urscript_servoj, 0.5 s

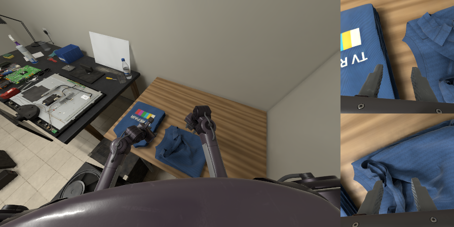R joints -3 -5 -3 107 0 -98 53, 453 -163 162, 10 10 -99, -76 -63 -14, 44. L joints -10 8 -13 109 -30 -60 -6, 467 75 150, 47 -30 -83, -74 -65 -19, 44. Torso joints 901. Base. Head -5 54. Camera 127 -6 802, 58 -5 -81, -9 -100 0
servoj([-0.0513, -0.0923, -0.0566, 1.8624, -0.0073, -1.7060, 0.9286]) # right
rq_move(153) # right
servoj([-0.1822, 0.1317, -0.2205, 1.8994, -0.5249, -1.0466, -0.1011]) # left
rq_move(153) # left
set_torso([0.901])
set_base([0.000, 0.000, 0.0000])
set_head([-0.0884, 0.9427])

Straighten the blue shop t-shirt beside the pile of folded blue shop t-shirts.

servoj([0.0328, -0.0982, -0.0779, 1.7177, -0.0585, -1.7384, 0.8581]) # right
servoj([-0.2750, 0.2238, -0.4564, 1.9815, -0.1798, -1.1105, -0.0362]) # left
set_base([0.000, 0.000, -0.0001])
